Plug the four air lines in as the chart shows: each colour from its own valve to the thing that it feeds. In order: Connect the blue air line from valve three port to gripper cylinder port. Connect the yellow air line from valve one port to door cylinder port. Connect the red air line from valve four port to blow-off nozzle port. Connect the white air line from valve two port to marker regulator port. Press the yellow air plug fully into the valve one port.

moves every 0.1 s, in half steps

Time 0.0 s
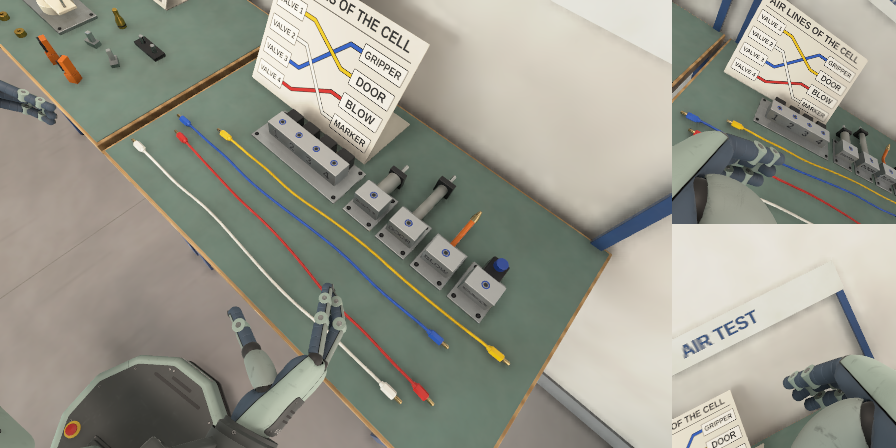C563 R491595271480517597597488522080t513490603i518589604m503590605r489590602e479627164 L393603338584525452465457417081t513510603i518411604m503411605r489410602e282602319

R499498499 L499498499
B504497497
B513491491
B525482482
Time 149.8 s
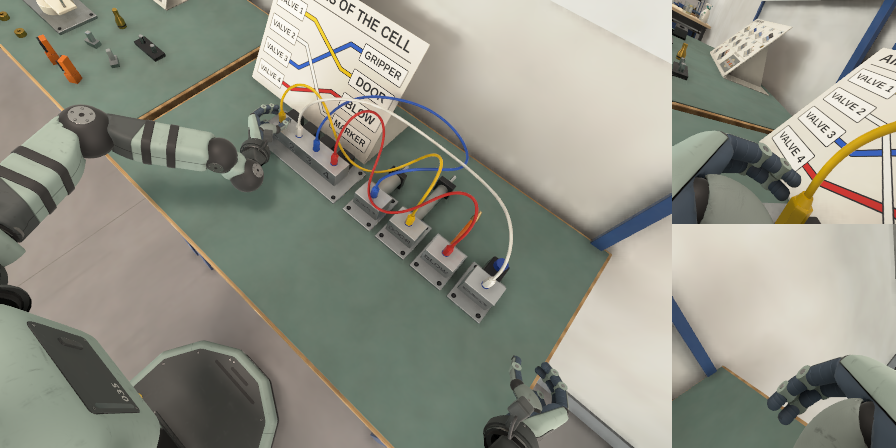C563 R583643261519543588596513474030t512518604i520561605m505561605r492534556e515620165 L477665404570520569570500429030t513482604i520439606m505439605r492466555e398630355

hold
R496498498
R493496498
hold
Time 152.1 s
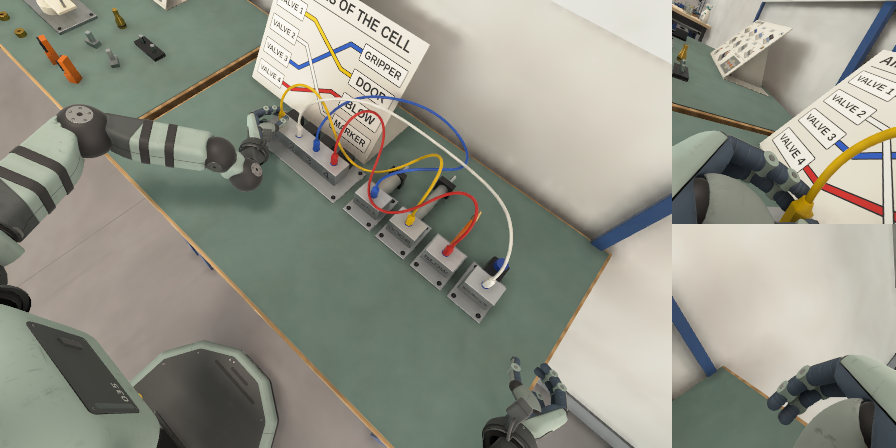C563 R582643261519543588596513473030t512518604i520561605m505561605r492534556e514620164 L477665404570520569570500429013t512477605i521453606m505450606r492466555e397630355

L499500499499502501500t504469486i497512494m499512493
Lt505466483i496516492m499515492r500500497
Li496518492m499516492
L497504497t504471486i496516493m499514493r500500498
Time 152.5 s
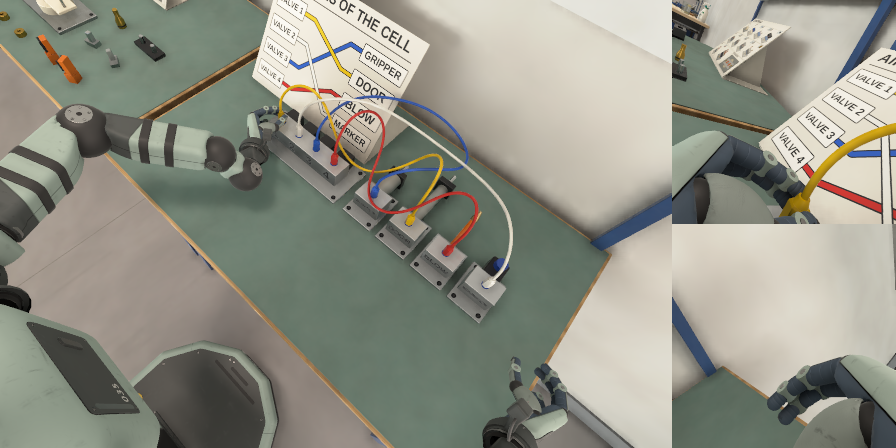C563 R582643260519543588596513473030t512518604i520561605m505561605r492534556e514620164 L477665404570520568570500428008t513472604i519452605m507450604r492466552e397630355

L499508496t504471486i498517493r500500498
L500514494t505468483i499520491m497516492r500500498
L502520493t506465481i500521490m497517491r500500498
L502520493r500500498
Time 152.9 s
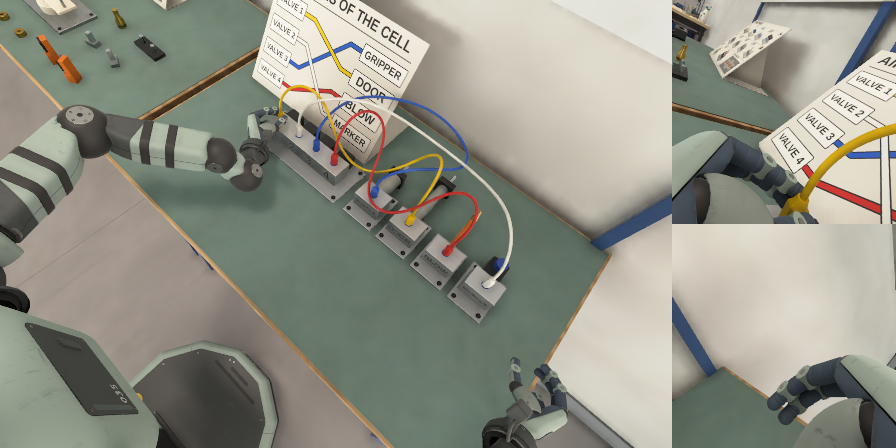C563 R582642260519543588596513474030t512518604i520561605m505561605r492534556e515620164 L477665404570519569570500429007t512471603i519453606m507449605r492466550e398630355

L500514492i496521490m497519490r500499498
L499512493t505466481
L502512493
L503512494
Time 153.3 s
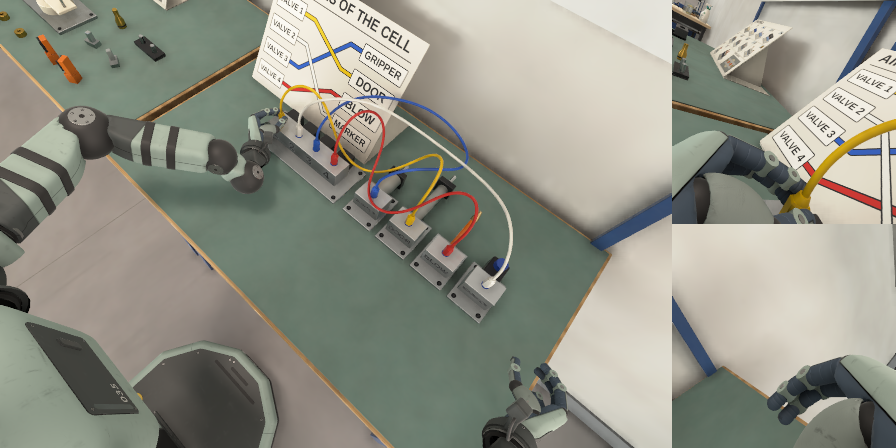C563 R582643260519543588596513474030t512518604i520561605m505561605r492534556e515620165 L477665403570519569570500429007t513470603i521451606m508448605r492465548e398630355

L506512497i494523489m496521489r500499499
L503512497
L500512494
L502516493
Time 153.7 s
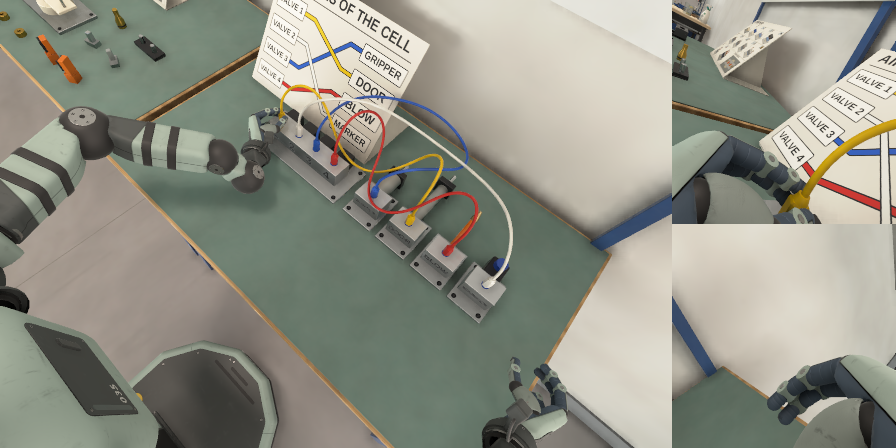C563 R582642260519543588596513473030t512518604i520561605m505561605r492534556e515620165 L478665403570519569570500429007t513469603i521451606m506448606r492464547e398630354

L502520493
L502524493
L503528492
L504532493
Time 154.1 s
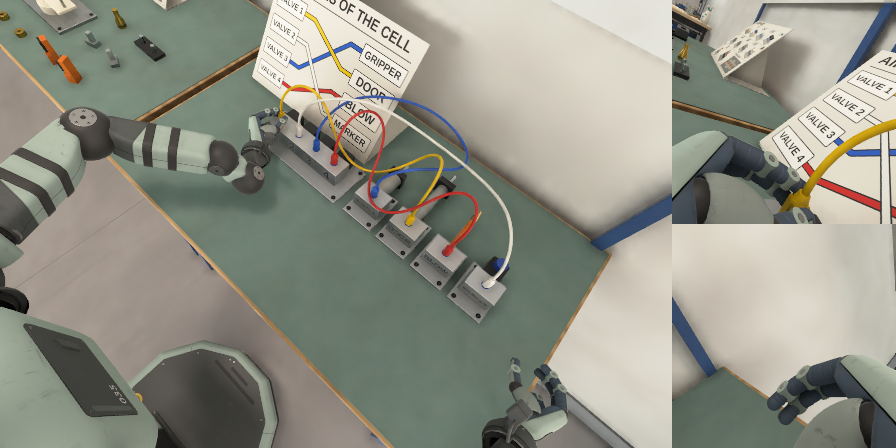C563 R582642260519543588596513473030t512518604i520561605m505561605r492534556e515620165 L478666403570518569571500429007t513469603i521451607m506447606r492464547e399630354

L504534493
hold
hold
L502522496
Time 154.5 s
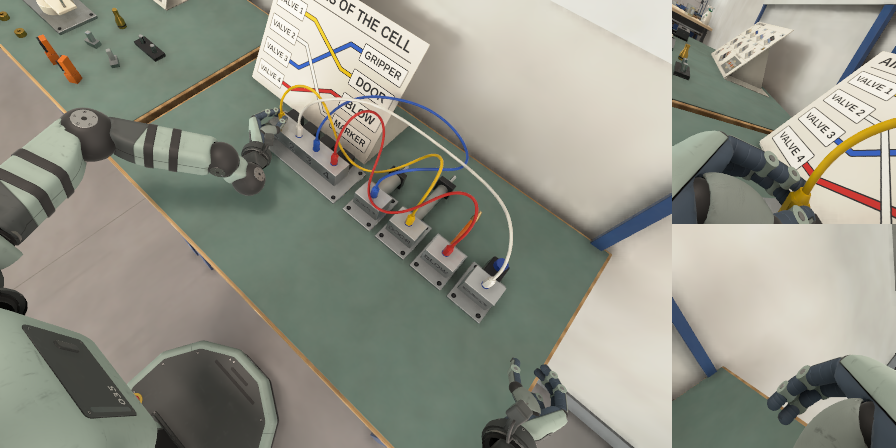C563 R582642260519543588596513474030t512518604i520561605m505561605r492534556e515620165 L478666403569518570571500429007t514469603i522450607m506447606r492464547e400630354

L500512497
L497502500496502501500
L496496498
L496494498
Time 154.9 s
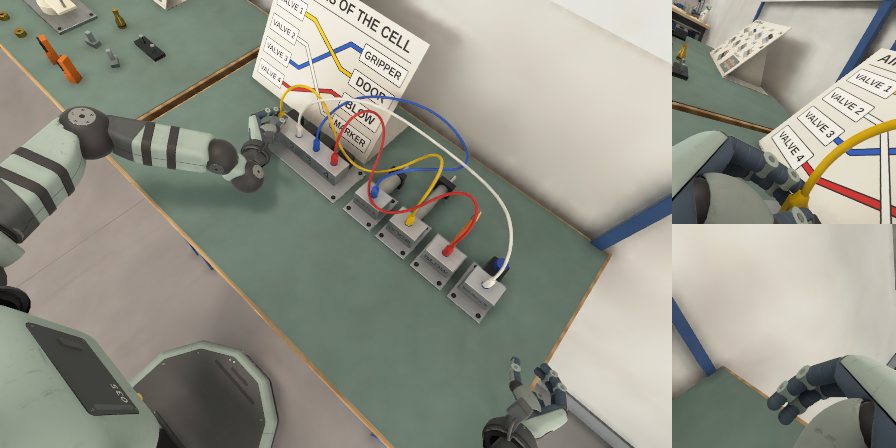C563 R582643261519543588596513473030t512518604i520561605m505561605r492534556e515620165 L478665403570520569570500429007t513469603i521451607m506447606r492464547e398630355

hold
Lt505469484i495522490m498521490r500499500
Lt504476489i496519492m499517492
Lt504474488m498518492
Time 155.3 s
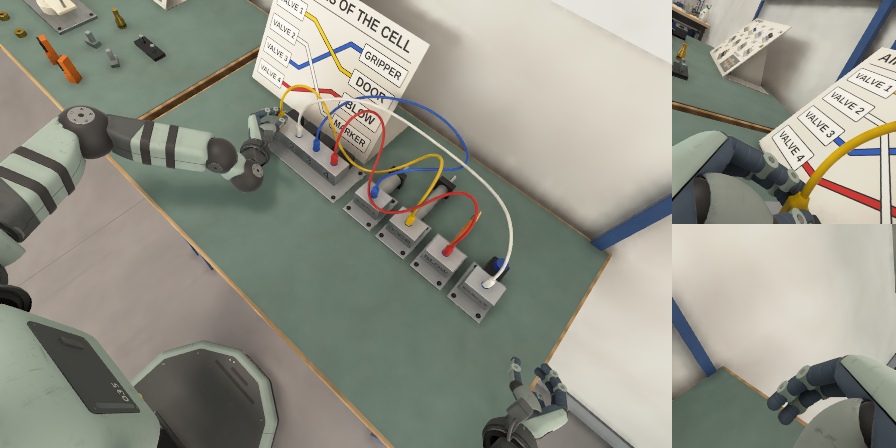C563 R582643260519543588596513473030t512518604i520561605m505561605r492534556e514620164 L477665404570520569570500429008t512470604i520451607m507448606r492464547e397630355

Lt504473487i497520492
Lt505472486i498521491m498518491
Lt505480492i500515494m501513494r500501502
Lt504497499i501499498m501501498r500502505
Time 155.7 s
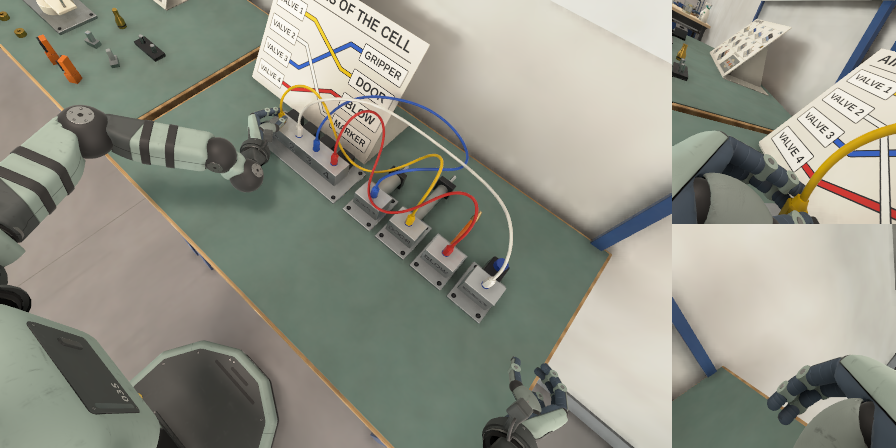C563 R582643260519543588596513473030t512518604i520561605m505561605r492534556e514620164 L477665404570520569570500429008t511470604i520452607m505448606r492464547e397630355

R497498500 Lt502510500i500493498m501492499r500501506
Lt502512501i501489499m500491499r500502506
Lt501512501i501488499m500492500r500501504
Lt500505500i500493500m500497500
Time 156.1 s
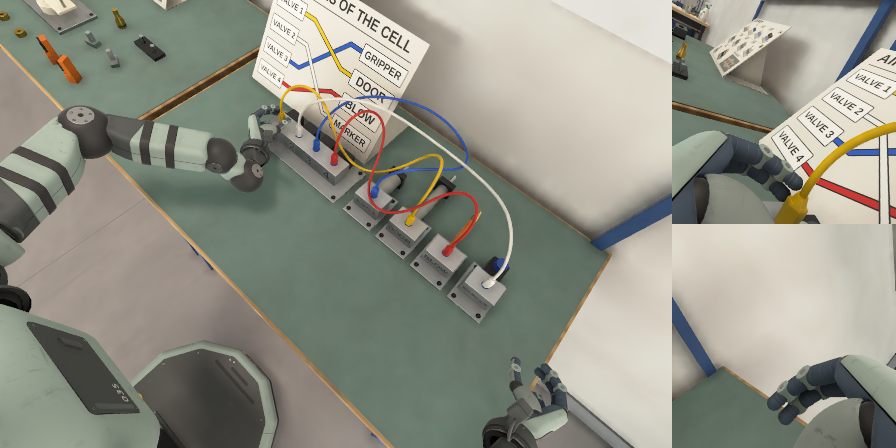C563 R582643260519543588596513473030t512518604i520561605m505561605r492534556e514620164 L478665403570520568570500428028t513481605i520441605m505439605r492466555e397630355

Lt500501500i500498500
Li500501500m500501500
hold
L497498500i500501500
L497496500
L496496498
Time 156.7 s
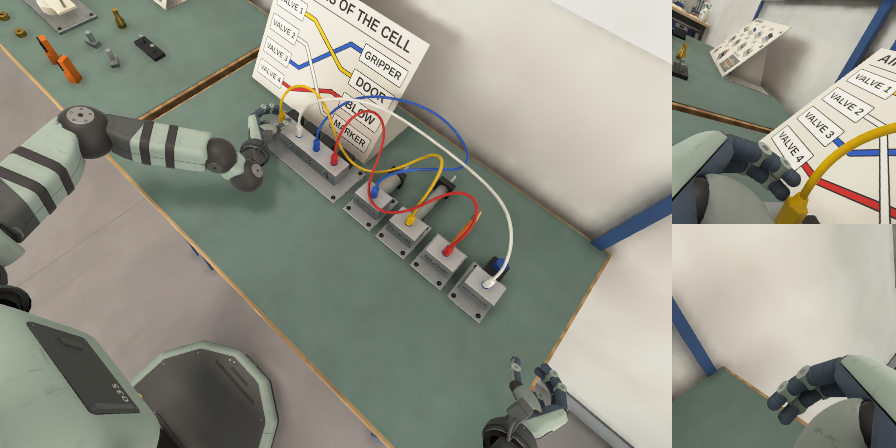C563 R582643260519543588596513473030t512518604i520561605m505561605r492534556e514620164 L477665403570520568570500429030t513482605i520439605m505439605r492466555e397630355

L489498491
L479498484
L471490478496506501500
L460478475493512504500
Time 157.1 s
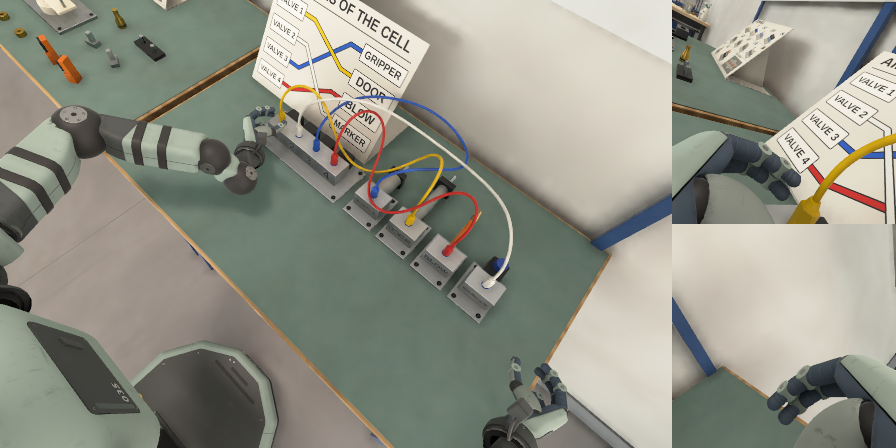C563 R582643261519543588596513474030t512518604i520561605m505561605r492534556e514620164 L474664400571521567569499427030t513482605i520439605m505439605r492466555e393631356

L438462478490518507500e418486512
L418450486486524508500
L405444496483528508500
L402444501484530509500
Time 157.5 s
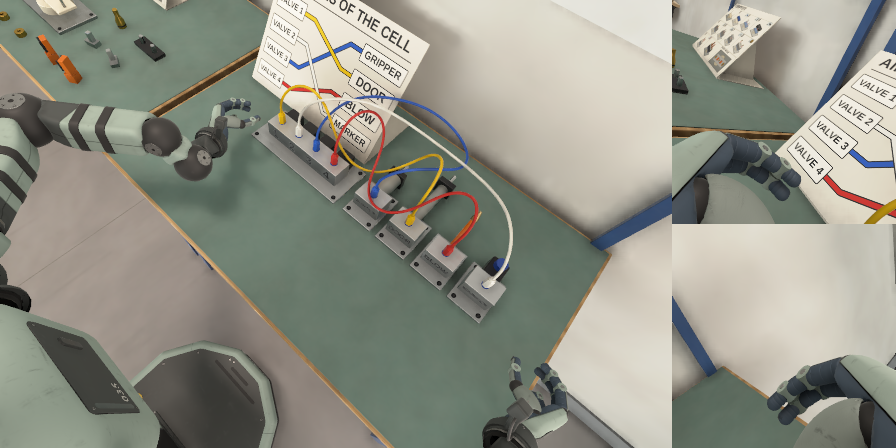C563 R582643261519543588596513474030t512518604i520561605m505561605r492534556e514620164 L459655397580531552556495417030t513482605i520440605m505439605r492466555e369626357

L402442504483530511500
L407446503481530509500
L425456502486524508500
L446468501490518504500
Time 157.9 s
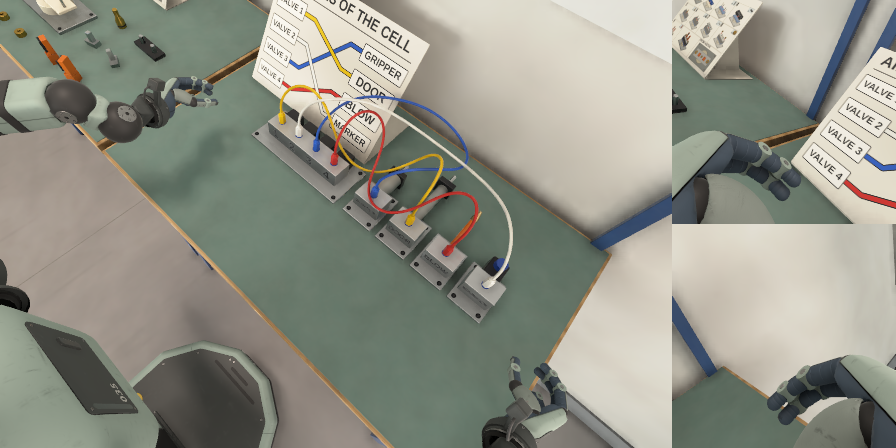C563 R582642260519543588596513474030t512518604i520561605m505561605r492534556e515620164 L440644396586542531538489408030t513482605i520440605m505439605r492466555e342618348

L472482502494510503500
hold
hold
hold
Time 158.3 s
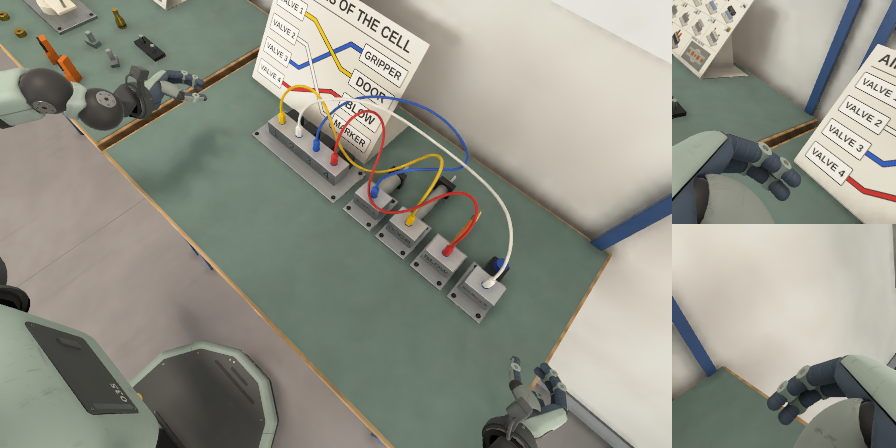C563 R582643261519543588596513473030t512518604i520561605m505561605r492534556e515620165 L437642396586543526534487407030t513482605i520440605m505439605r492466555e338618345

hold
hold
hold
hold
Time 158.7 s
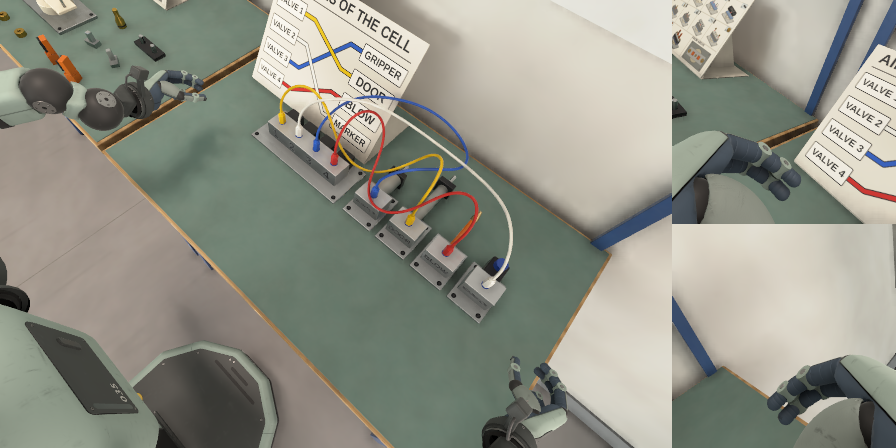C563 R582642261519543588596513473030t512518604i520561605m505561605r492534556e515620165 L436642396586543526534487407030t513482605i520440605m505439605r492466555e338618345

hold
hold
hold
hold
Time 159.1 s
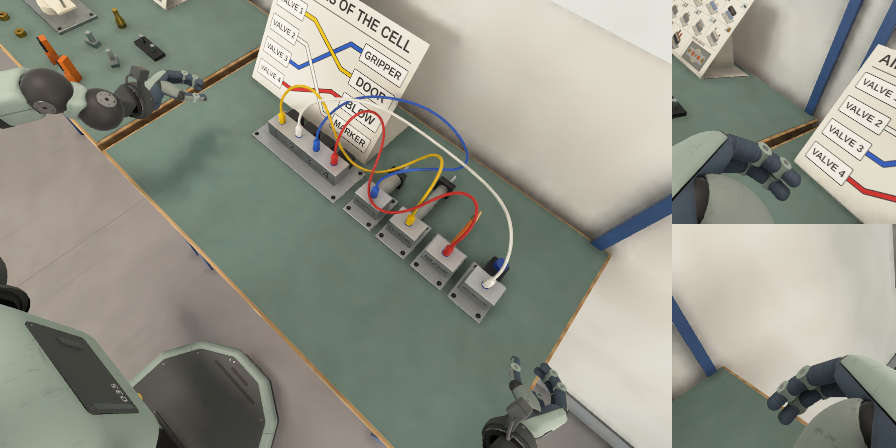C563 R582642261519543588596513473030t512518604i520561605m505561605r492534556e515620165 L436642397586543526534487407030t513482605i520440605m505439605r492466555e338618345

done
